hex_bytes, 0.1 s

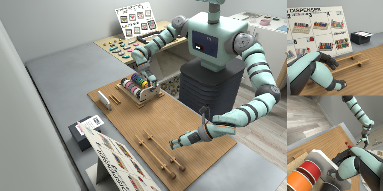R 6 617 838, -8 100 -5, 61 1 -79, 5, tips 13 30 104, 20 48 105, 5 48 105. L 100 623 481, -39 77 51, 80 0 60, 40, tips 12 -13 104, 20 -65 105, 5 -65 105. Base. Camera 704, -4 62 78, 100 6 0

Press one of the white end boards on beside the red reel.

7EB7F48137DD84C800FFF80080080080080080080080080080080080080080080080C800800800800800800800800800800800800
